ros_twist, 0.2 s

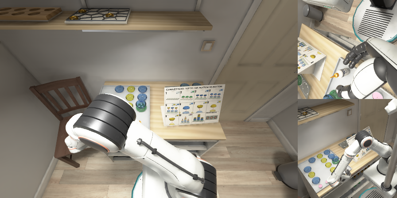R 354 277 126, 81 -53 -25, -51 -45 -73, 65, tips 21 23 177, 34 110 178, 9 110 178, -14 57 94, -30 56 85. Base. Head 0 50. Camera 17 159 828, 64 0 -77, 0 -100 0

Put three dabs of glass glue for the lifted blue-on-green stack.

twist: {linear: {x: -0.008, y: -0.022, z: -0.021}, angular: {x: -0.46, y: 0.20, z: 0.44}}
gripper: {position: 0.065}
thumb: {thumb_x: 0.000, thumb_y: 0.000, thumb_z: 0.000}
index: {index_x: 0.000, index_y: 0.000, index_z: 0.000}
middle: {middle_x: 0.000, middle_y: 0.000, middle_z: 0.000}
ring: {ring_x: 0.000, ring_y: 0.000, ring_z: 0.000}
little: {little_x: 0.000, little_y: 0.000, little_z: 0.000}
cmd_vel: {linear: {x: 0.000, y: 0.000}, angular: {z: 0.00}}
head: {pan: 0.00, tilt: 0.00}
